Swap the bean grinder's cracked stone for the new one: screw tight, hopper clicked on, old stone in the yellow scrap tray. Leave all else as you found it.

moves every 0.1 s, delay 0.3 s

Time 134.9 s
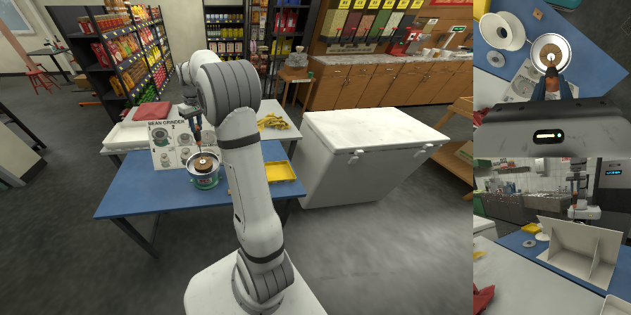C543 R454604408496600500424497436024e494529324

R500500499500547500500
R500500499500547500500
R500500500500547500500
R500499500500547500500
R500499500500547500500
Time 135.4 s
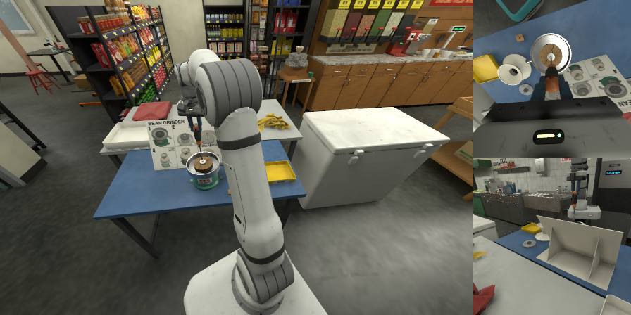C543 R454604408498600502401497514024e494528323

R500499500500547500500
R500499500500548500500
R500500500500545500500
R499500500501529500500
R499500499501512500500
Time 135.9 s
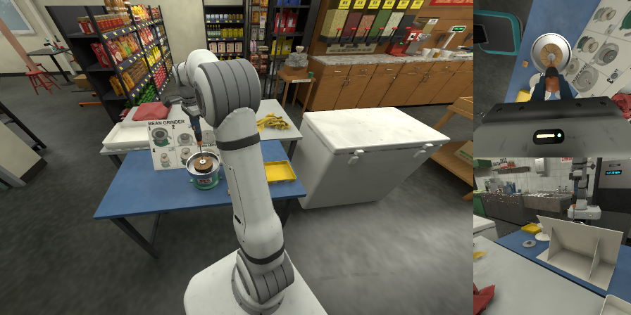C543 R455603408500600503444498583024e494528323

R500499499
hold
hold
hold
R500501500
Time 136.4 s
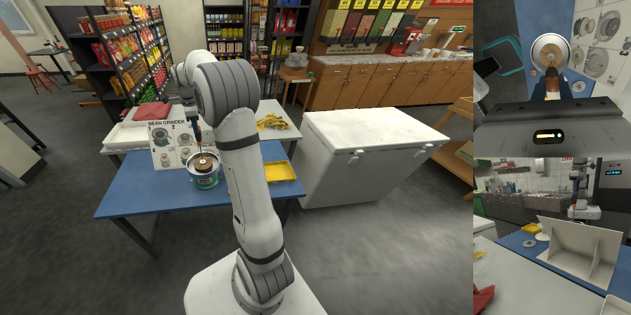C543 R455604407502600504476497597024e493528323

R500502499
R500503499
R500502500
R500502500
R500502500
R500502499
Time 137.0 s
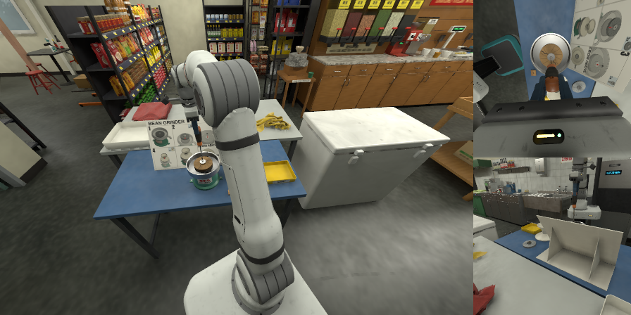C543 R455605407502600504476497597024e493528323

R500502499
hold
R500502500499500500500
hold
hold
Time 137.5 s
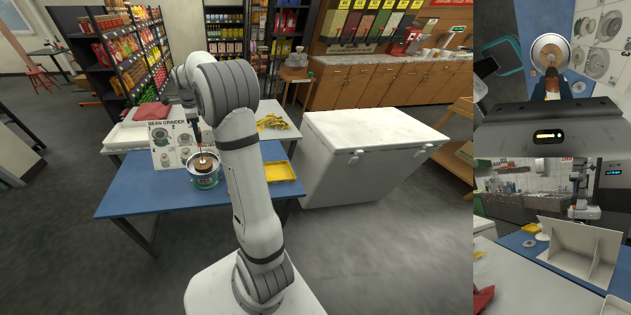C543 R455605407501600504476496597024e493528323

R501502500499486500500
R501502500499471500500
R500502500500464500500
R500502500500463500500
R500502500500463500500
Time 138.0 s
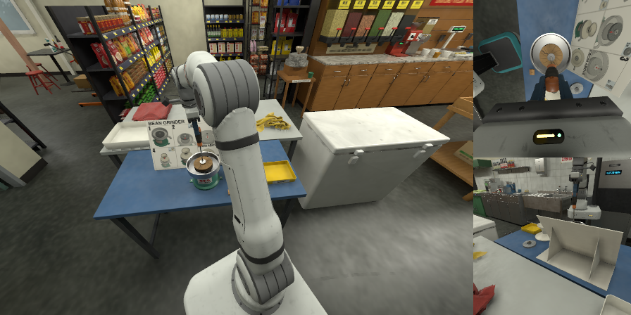C543 R455605407501600503458497591024e493528323

R500501500500463500500
R500501500500463500500
R500501500500462500500
R500501500499463500500
R501501500499463500500
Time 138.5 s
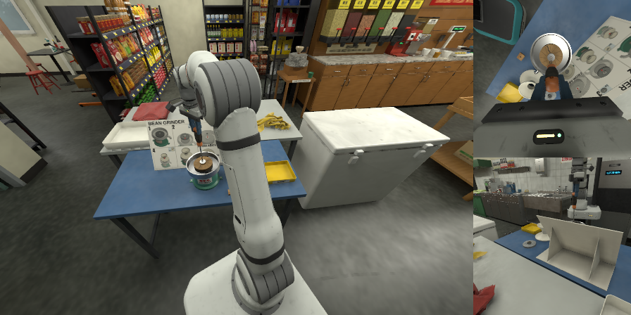C543 R455605407499600504415497553024e494528323

R501501500500463500500
R501501500500463500500
R500501500500464500500
R500501501499464500500
R500501500499463500500
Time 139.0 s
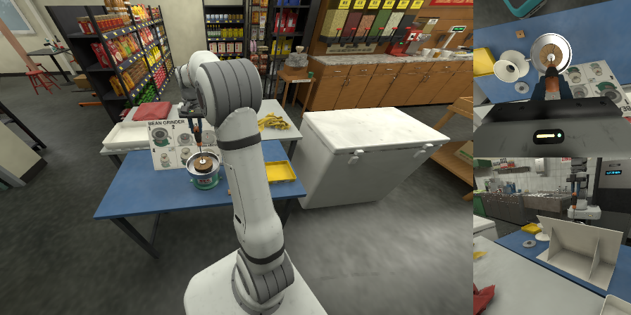C543 R454605408497600502401497489024e494528323

R500501500500463500500
R500501500500464500500
R500502500500464500500
R500502500499463500500
R500502500500463500500
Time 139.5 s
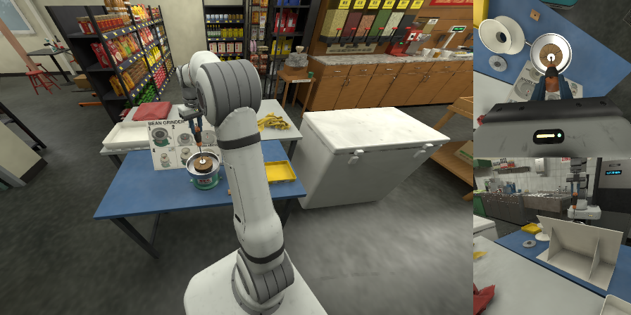C543 R454605408497600500428498431024e494528324

R500502500500463500500
R500502500499464500500
R500502500499464500500
R499502499500463500500
R499502499500463500500
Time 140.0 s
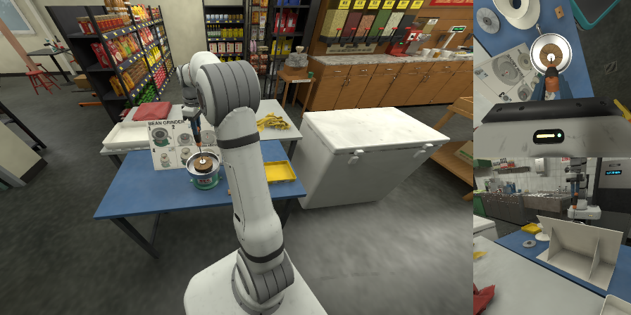C543 R454605408497600498485498401024e494529325

R499502500499463499500
R500502500499464499500
R500501499499464500500
R500501499500463500500
R500501499499463500500
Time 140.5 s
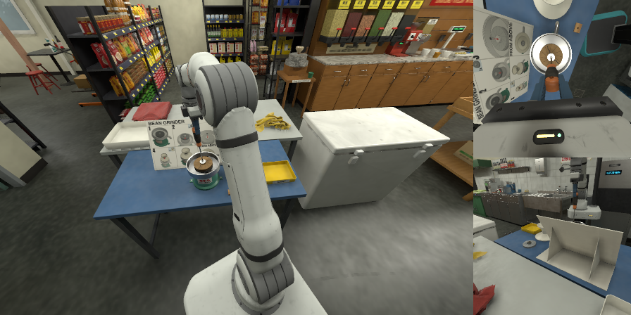C543 R454605407499600497548497412024e493530326

R500501500499463500500
R500501499499464500500
R500501499500464500500
R500501499500463499500
R500501500499463499500
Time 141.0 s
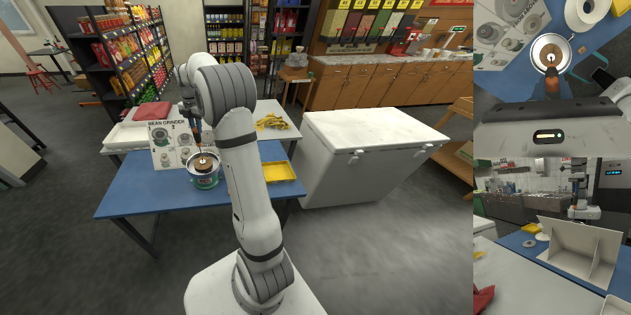C543 R454605407501600497592498460024e493530326

R500501500499466500500
R501501500499478500500
hold
hold
hold
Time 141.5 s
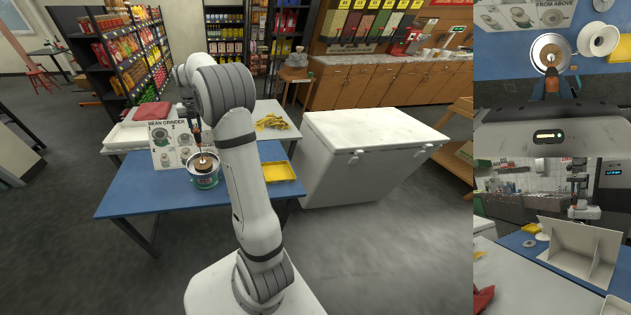C543 R454605407503600499597498523024e492530326

R500500499
R500499499
R500497499
R500496499
R500495499
R500495499
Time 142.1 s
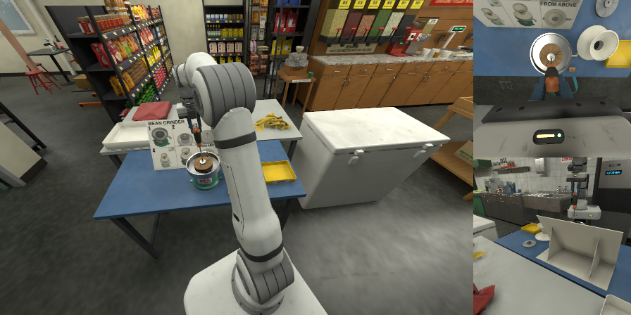C543 R454605407503600498597497524024e492530326

hold
hold
hold
R501494500
R500488500
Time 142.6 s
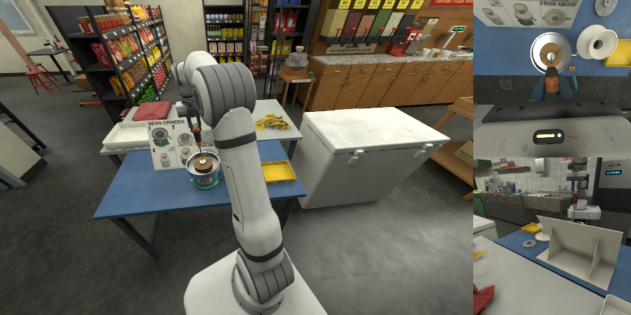C543 R454604407503600498597497524024e492530326

R498486497502505501500
R495488493503511502500
R491492486503520505500
R487495482504528507500
R485498480504532509500
R485500480503532510500
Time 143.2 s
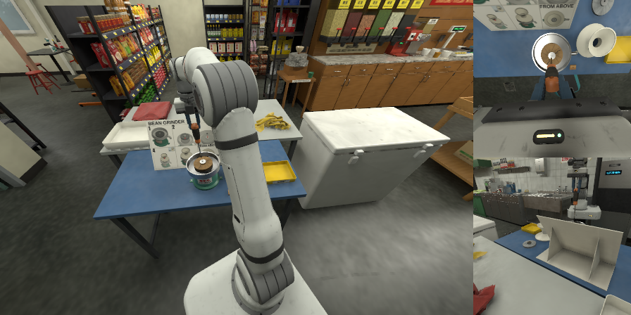C543 R453599406502600500599498516024e493528323

R485504481501533512500
R486507483499534513500
R485509485497535514500
R485511486496536514500
R485514487493537514500
